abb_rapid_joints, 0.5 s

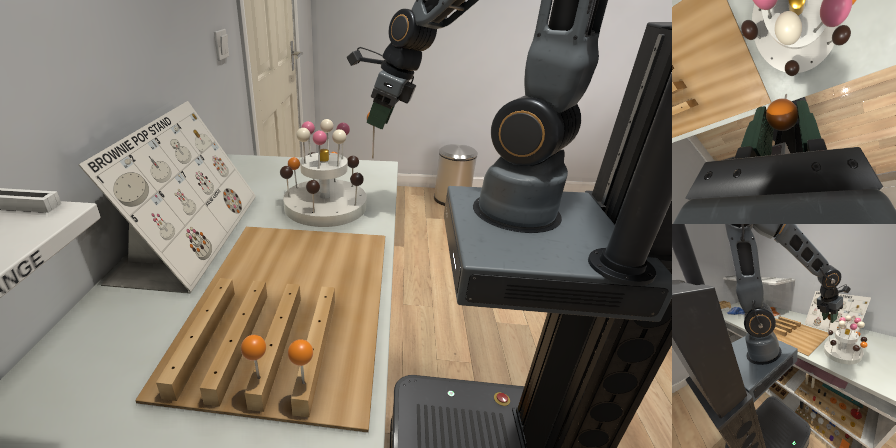R joints 37 -9 138 15 36 -37, 335 -175 263, 32 -5 -95, -19 -98 -1, 33. Torso joints 593. Base. Camera 295 760 539, 13 -85 -50, -99 -14 -1
MoveAbsJ [37.4,-9.1,137.5,14.7,35.8,-36.9], vmax, fine, tool0;
g_MoveTo 32.5;
Set_torso [592.7];
Set_base [0.0,0.0,0.0];

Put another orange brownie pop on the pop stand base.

MoveAbsJ [43.5,11.6,126.3,22.5,29.1,-55.0], vmax, fine, tool0;
g_MoveTo 28.8;
